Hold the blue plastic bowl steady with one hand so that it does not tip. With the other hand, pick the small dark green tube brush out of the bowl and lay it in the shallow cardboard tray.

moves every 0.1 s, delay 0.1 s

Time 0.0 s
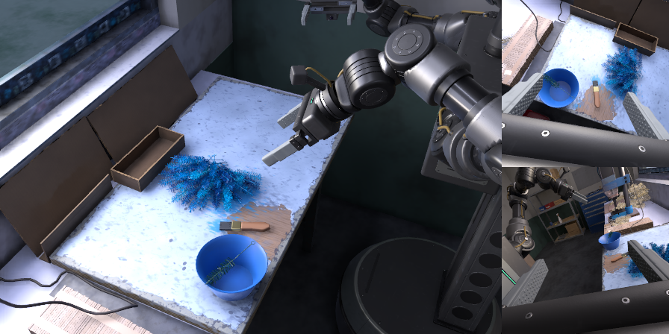C542 R550646554474507404405514526110e612683639 L511645429433573515526504596110e594602369

hold
L501505497502498499500
L501513491504494497500
L501524484507489496500
L501534478509486495491
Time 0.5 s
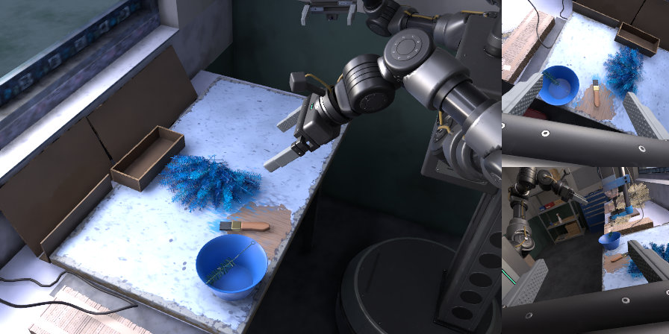C542 R550646554474507404405514526110e612683639 L512648427434574514522500598110e593604368

L501541474511486494500e499531481
L501546471511485494486e503534480
L502548470511485494500e504537481
L502550471510485494484
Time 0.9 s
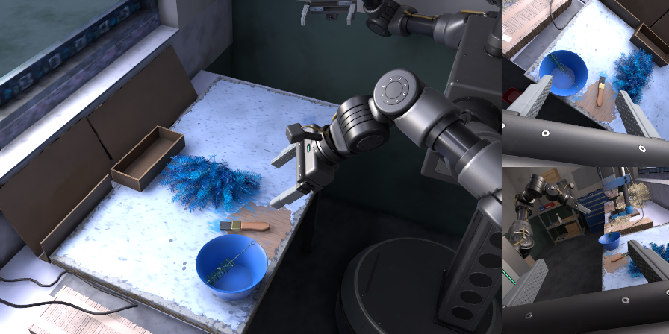C542 R550646554474507404405514526110e612683639 L512665417437577513502485599087e593615361

L500550472510485494500
L499551472510485494484
L498551473510484494500
L497551475510484494485
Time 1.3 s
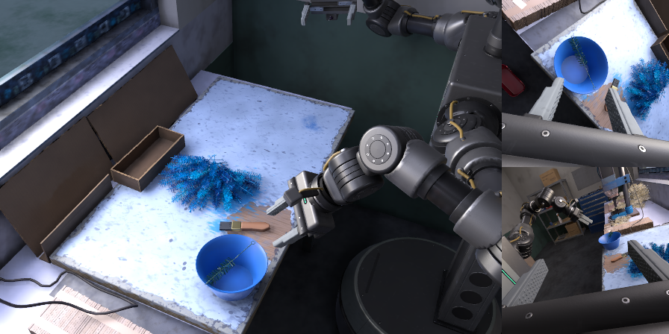C542 R549646554474507404405514526110e612683639 L512684406441580512481471594057e594631355

L495550479510485493500
L492547483510485493484
L490538489509486494500
L491529495508488496500
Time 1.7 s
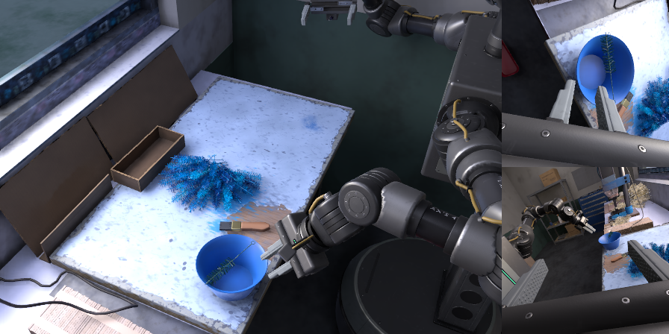C542 R550646554474507404405514526110e612683639 L509703398446583512459461583028e595637353

L494518499505492497500
hold
L499501500
hold
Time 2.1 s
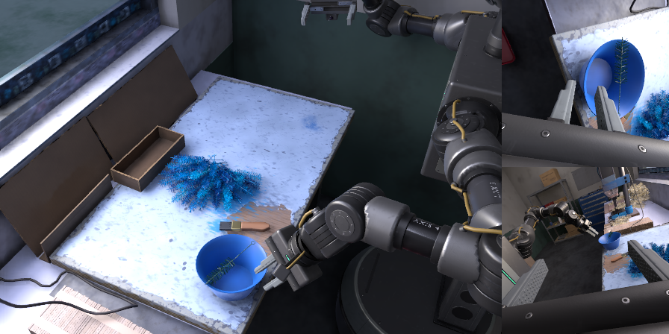C542 R549646554474507404405514526110e612683639 L507710398448584512450458576028e592639353

hold
L493510500
L486520501
L482526502
L483526502500501500493
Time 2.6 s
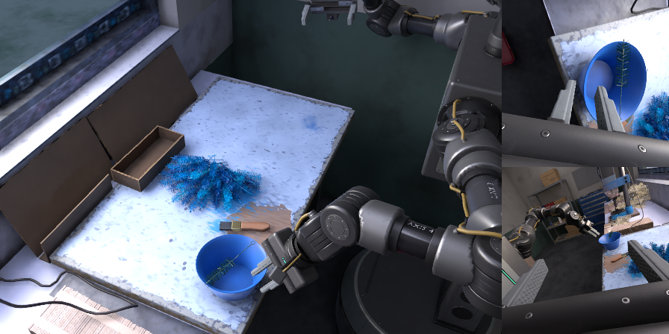C542 R550646554474507404405514526110e612683639 L505713398447584512451458576028e589641353

L488521502
L492514502
L496507502
hold
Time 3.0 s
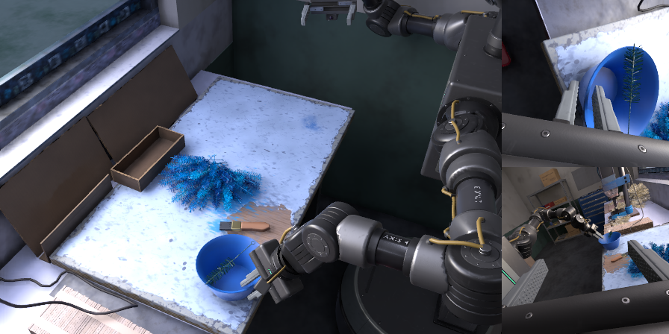C542 R549646554474507404405514526110e612683639 L499722398448584513451458577021e583645354

hold
L500499500500500500492
hold
L500500500500500500495
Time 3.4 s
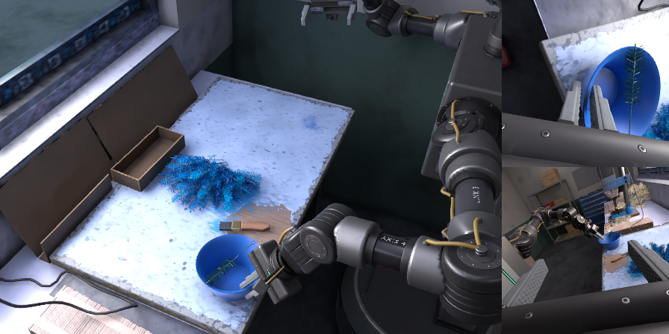C542 R550646554474507404405514526110e612683639 L499722399448584513451458577013e582646354

hold
L501500500500500500497
hold
hold
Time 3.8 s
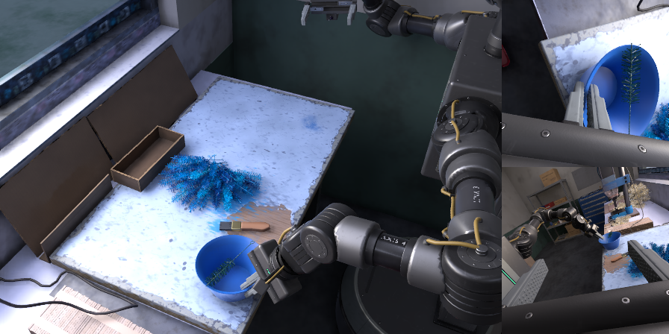C542 R550646554474507404405514526110e612683639 L499722399447584513451458577007e582645354

hold
L500495500
L500489500
L499479502500502500500
